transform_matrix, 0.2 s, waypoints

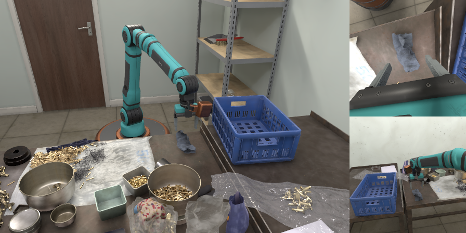R 675 253 861, 0 0 -100, 0 100 0, 90. Camera 1737 -24 1511, -86 18 -47, 20 98 1
matrix: -1.000 0.003 0.003 0.675 0.003 1.000 -0.002 0.253 -0.003 -0.002 -1.000 0.861; gripper: 0.090

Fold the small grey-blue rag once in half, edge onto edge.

matrix: -0.989 -0.145 0.000 0.674 -0.145 0.989 0.005 0.248 0.000 0.005 -1.000 0.855; gripper: 0.050
